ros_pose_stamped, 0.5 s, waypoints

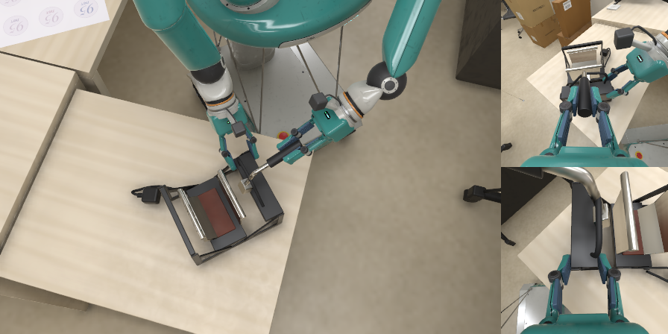R 406 -357 82, 62 -1 -78, -3 -100 0, 45. L 480 -288 192, -3 -86 -51, -98 13 -17, 20. Camera 759 -539 1079, -30 18 -94, 50 87 0
right_pose: {position: {x: 0.4062, y: -0.3569, z: 0.0822}, orientation: {x: 0.944, y: -0.013, z: 0.329, w: 0.003}}
right_gripper: {position: 0.0448}
left_pose: {position: {x: 0.4800, y: -0.2882, z: 0.1915}, orientation: {x: 0.541, y: -0.681, z: 0.377, w: 0.320}}
left_gripper: {position: 0.0197}

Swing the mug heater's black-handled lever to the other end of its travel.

right_pose: {position: {x: 0.4055, y: -0.3546, z: 0.0819}, orientation: {x: 0.945, y: -0.001, z: 0.327, w: 0.002}}
right_gripper: {position: 0.0348}
left_pose: {position: {x: 0.4814, y: -0.2888, z: 0.1965}, orientation: {x: 0.539, y: -0.679, z: 0.382, w: 0.321}}
left_gripper: {position: 0.0459}
